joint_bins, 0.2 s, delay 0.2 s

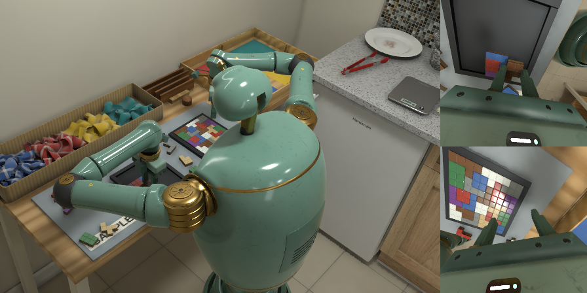R joints 109 62 -98 107 -121 105 -26, 499 -320 92, 0 0 -100, 61 -79 0, 72. L joints 91 32 -84 125 121 -118 41, 397 97 61, 0 0 -100, -100 0 0, 31. Torso joints 226. Base. Camera -439 812 1215, 46 -59 -67, -73 -67 9

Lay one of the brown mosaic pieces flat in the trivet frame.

128 128 128 128 128 128 128 167 127 128 128 128 126 128 128 65 128 128 128 128
